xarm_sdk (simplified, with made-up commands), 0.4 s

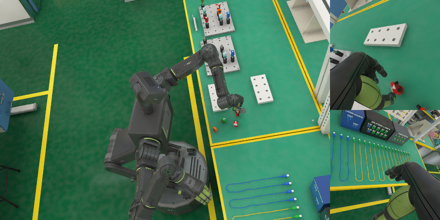R 319 -404 331, 0 0 -100, 94 -34 0, 96, tips 15 -12 123, 21 106 124, 4 106 125, -13 107 122, -28 104 102. L 467 187 67, 0 0 -100, -49 -87 0, 23, tips 15 -21 124, 15 -73 125, 6 -44 74, -10 -40 66, -21 -39 60. Camera 519 -871 1750, -24 51 -83, 97 15 -19
right.set_servo_cartesian([318.9, -403.5, 330.5, 179.9, -0.1, 70.0])
right.set_gripper_position(850)
right.move_thumb(15.0, -12.0, 123.1)
right.move_index(21.1, 105.7, 124.2)
right.move_middle(4.0, 106.2, 125.3)
right.move_ring(-12.5, 106.7, 121.6)
right.move_little(-28.1, 104.4, 102.2)
left.set_servo_cartesian([466.6, 186.9, 67.3, -179.9, 0.2, -29.4])
left.set_gripper_position(202)
left.move_thumb(15.2, -20.7, 124.1)
left.move_index(15.2, -73.3, 125.1)
left.move_middle(6.3, -43.8, 73.8)
left.move_ring(-9.7, -40.0, 65.6)
left.move_little(-21.4, -38.7, 59.5)

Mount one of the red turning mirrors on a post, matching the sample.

right.set_servo_cartesian([318.5, -402.9, 331.1, 179.8, -0.1, 70.1])
left.set_servo_cartesian([467.0, 181.4, 61.7, -179.8, 0.1, -30.3])
left.set_gripper_position(206)
left.move_thumb(15.3, -20.8, 124.1)
left.move_index(15.2, -73.5, 125.1)
left.move_middle(6.3, -44.0, 73.7)
left.move_ring(-9.8, -40.0, 65.8)
left.move_little(-21.2, -38.7, 59.5)
